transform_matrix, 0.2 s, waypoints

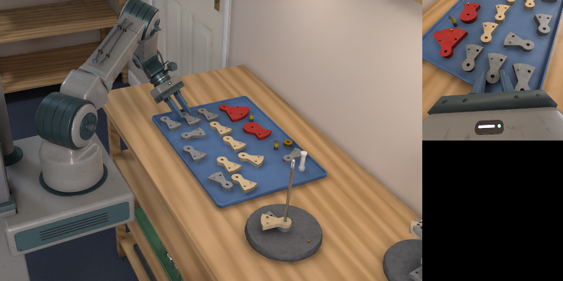R 518 340 22, 34 -62 -71, -87 -49 0, 30. Base. Camera -186 -1152 1024, 40 73 -56, 89 -46 3
matrix: 0.345 -0.874 0.344 0.518 -0.615 -0.487 -0.620 0.340 0.709 0.002 -0.705 0.022; gripper: 0.030
base: 0.000 0.000 0.000

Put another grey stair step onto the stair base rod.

matrix: 0.345 -0.873 0.344 0.518 -0.616 -0.487 -0.619 0.339 0.708 0.002 -0.706 0.035; gripper: 0.021
